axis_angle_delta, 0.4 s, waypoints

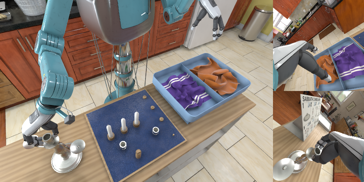R 336 -621 210, 0 -1 -100, -29 -96 1, 30, tips 15 25 124, 24 70 125, 6 70 125. L 448 127 372, 0 0 -100, -100 0 0, 96, tips 15 12 123, 21 -106 124, 4 -106 125. Base. Camera 702 -559 713, -46 46 -75, 69 72 2

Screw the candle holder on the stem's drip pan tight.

right position: -0.1 0.0 -0.1; rotation: 0.01 0.01 1.00 54.7; gripper: 3.7; thumb: 0.0 -0.4 0.0; index: 0.0 0.3 0.1; middle: 0.0 0.3 0.1
left position: 0.0 0.0 0.0; rotation: 0.86 -0.44 0.24 0.1
base: 0.0 0.0 0.0
